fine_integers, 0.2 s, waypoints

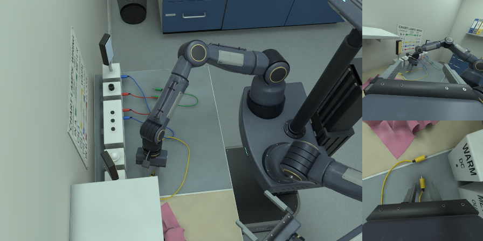R 569 120 33, 8 37 -93, 97 -23 -1, 32. L 286 370 334, 58 -81 -7, -80 -58 12, 110. Base. Camera 570 619 1348, -10 -48 -87, -99 13 4
56943,11961,3305,-22505,-17723,-4302,3223,28559,36997,33392,17357,-7612,15181,11000,0,0,0

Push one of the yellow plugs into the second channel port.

57069,12417,1856,-22104,-18184,-4295,3223,28442,36954,33434,17350,-7626,15192,11000,11,32,3
